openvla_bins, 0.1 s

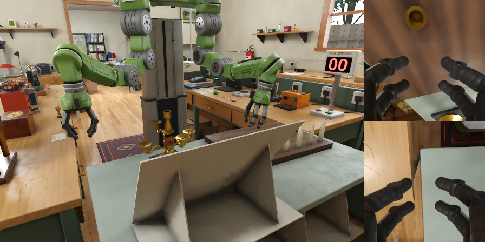R -350 42 780, 2 94 33, 89 -17 42, 29, tips 18 -23 147, 18 22 147, -18 22 147, -18 -22 147. L 311 5 978, -21 92 32, 1 33 -94, 41, tips 19 28 146, 18 -29 147, -18 -29 147, -18 29 147. Base. Camera 1321, -2 -94 -33

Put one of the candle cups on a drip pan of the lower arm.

128 128 128 128 128 128 60 128 128 128 128 128 128 128 128 128 128 128 128 137 131 132 127 122 126 83 128 128 128 128 128 128 128 128 128 128 128 128 128 128 128
